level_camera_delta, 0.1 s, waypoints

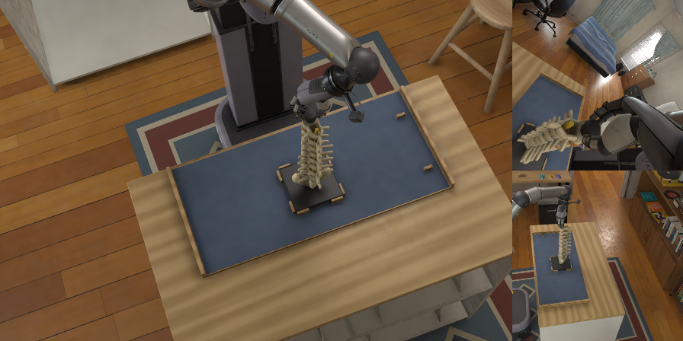R 22 1307 754, 0 100 0, -99 0 12, 23, tips 11 22 104, 20 57 105, 4 58 105, -9 36 47. Base. Camera 2475, -7 90 43, 100 7 0

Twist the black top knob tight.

R500498500500502500484t504520494i499489497m500491497r500499501 B500500500
